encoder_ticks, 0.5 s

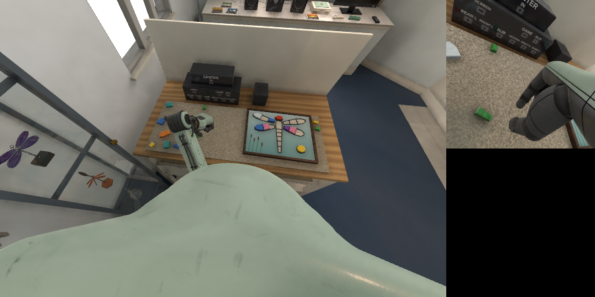R joints -32 11 121 -33 -107 41, 535 168 80, 0 -1 -100, 90 -44 1, 10, tips 19 36 149, 21 77 150, 8 52 89, -13 49 80. Torso joints 565. Camera 94 8 747, 47 5 -88, 12 -99 0
1689,2173,3426,1676,828,2515,10,19,36,149,21,77,150,8,52,89,-13,49,80,565

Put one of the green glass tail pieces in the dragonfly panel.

1618,2182,3375,1655,829,2592,10,19,35,149,21,77,150,8,52,89,-13,49,80,566
